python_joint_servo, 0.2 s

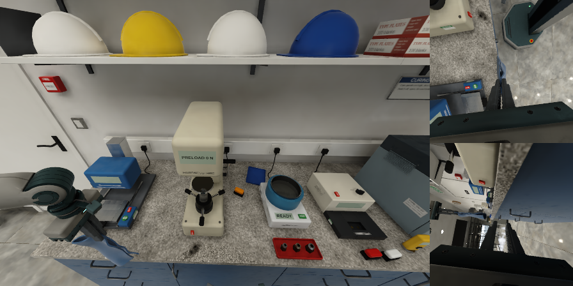R joints 20 36 -102 92 56 37 58, 290 29 831, 37 92 -11, -4 -10 -99, 25. L joints -38 104 21 141 82 -70 -31, 358 400 1122, 0 1 -100, -100 0 0, 5. Torso joints 914. Camera 144 3 1658, 83 2 -56, 3 -100 0
right.servo_j([0.342, 0.623, -1.783, 1.600, 0.978, 0.640, 1.008])
right.gripper.move(0.025)
left.servo_j([-0.661, 1.807, 0.359, 2.464, 1.434, -1.230, -0.538])
left.gripper.move(0.005)
torso.move(0.914)

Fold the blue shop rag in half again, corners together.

right.servo_j([0.343, 0.624, -1.783, 1.599, 0.978, 0.641, 1.010])
left.servo_j([-0.696, 1.860, 0.375, 2.429, 1.452, -1.187, -0.539])
left.gripper.move(0.000)
